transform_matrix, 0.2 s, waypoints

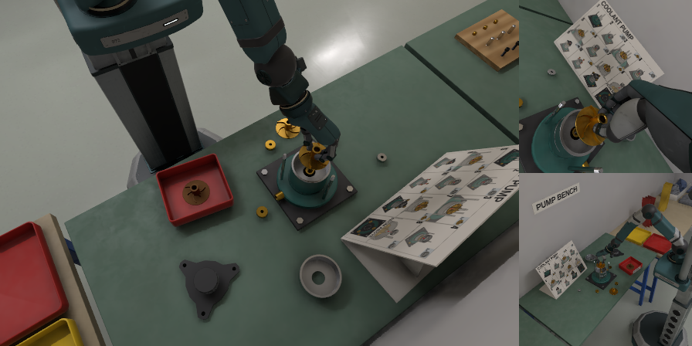R 562 268 184, 0 0 -100, 89 45 0, 13, tips 15 33 124, 21 63 125, 4 58 125. Base. Camera 841 -34 837, -39 22 -89, 48 88 0
matrix: -0.447 0.894 -0.001 0.562 0.894 0.447 -0.001 0.268 -0.001 -0.001 -1.000 0.184; gripper: 0.013; thumb: 0.015 0.033 0.124; index: 0.021 0.063 0.125; middle: 0.004 0.058 0.125
base: 0.000 0.000 0.000

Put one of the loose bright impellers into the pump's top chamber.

matrix: -0.451 0.892 0.003 0.562 0.892 0.451 -0.002 0.268 -0.003 0.002 -1.000 0.164; gripper: 0.001; thumb: 0.017 0.051 0.118; index: 0.020 0.049 0.120; middle: 0.004 0.053 0.123
base: 0.000 0.000 -0.001
